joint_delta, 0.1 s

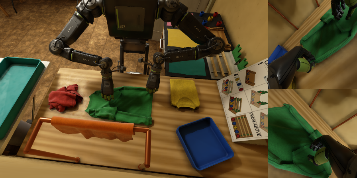R joints 57 39 -87 119 24 -78 77, 428 -89 37, -1 0 -100, 99 13 -1, 21, tips 15 29 124, 22 66 125, 4 66 125, -13 70 122, -28 70 110. L joints 66 54 -100 134 27 -73 82, 360 152 48, -7 2 -100, -98 18 8, 0, tips 15 -45 122, 22 -58 126, 3 -55 124, -13 -50 121, -28 -52 110. Torso joints 439. Base. Camera 830 92 812, -51 -5 -86, -10 100 0

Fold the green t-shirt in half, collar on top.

R487497494491484509504515t499492501i499507501m500507500r500503499l501505499 L500499500500500500500500t503478489i498518492m501506497r500500500l500500500 B500500500
